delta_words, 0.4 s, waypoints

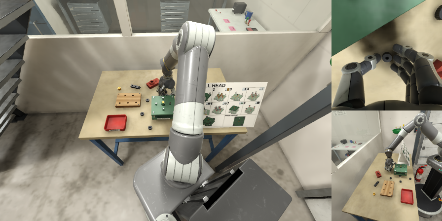R 9 768 685, -1 100 1, -88 -1 48, 31, tips 0 -27 175, 30 23 177, 0 27 179, -30 22 177. Base. Head -36 55. Camera 794, 0 82 57, 100 0 0

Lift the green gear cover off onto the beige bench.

R up 57 near 1 open 1t500499500i500503501m500499500r500504501 B500500500
